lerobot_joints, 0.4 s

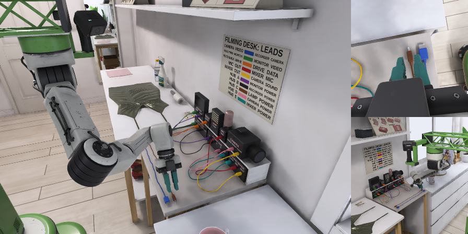R joints 80 74 -126 127 38 -99 149, 664 -236 846, 0 -50 -87, -100 0 0, 20. Torso joints 461. Base. Camera 473 -799 1492, 30 82 -48, 94 -35 -1
{"j1.pos": 80.3, "j2.pos": 74.1, "j3.pos": -126.3, "j4.pos": 127.4, "j5.pos": 38.4, "j6.pos": -99.0, "j7.pos": 148.9, "grip.pos": 21, "t1.pos": 461.0, "forward.pos": 0.0, "left.pos": 0.0, "turn_left.pos": 0.0}

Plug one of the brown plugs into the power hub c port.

{"j1.pos": 80.5, "j2.pos": 73.9, "j3.pos": -126.6, "j4.pos": 127.0, "j5.pos": 38.1, "j6.pos": -98.6, "j7.pos": 148.8, "grip.pos": 21, "t1.pos": 460.9, "forward.pos": 0.0, "left.pos": 0.0, "turn_left.pos": 0.0}
